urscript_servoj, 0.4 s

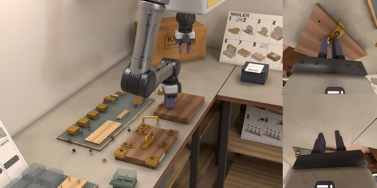R joints 29 79 -93 122 36 -48 -55, 197 -400 947, 0 0 -100, -86 -50 0, 30. L joints 6 18 -87 102 7 -83 -60, 100 -5 845, 0 -2 -100, 54 -84 1, 16. Torso joints 587. Base. Camera -539 1464 1648, 42 -80 -43, -89 -46 -1
servoj([0.4984, 1.3873, -1.6236, 2.1277, 0.6226, -0.8354, -0.9648]) # right
rq_move(174) # right
servoj([0.1005, 0.3083, -1.5221, 1.7746, 0.1175, -1.4566, -1.0537]) # left
rq_move(212) # left
set_torso([0.587])
set_base([0.000, 0.000, 0.0000])

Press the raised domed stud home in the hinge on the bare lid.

servoj([0.1025, 0.3076, -1.5220, 1.8079, 0.1182, -1.5016, -1.0501]) # left
set_base([0.000, 0.000, -0.0005])
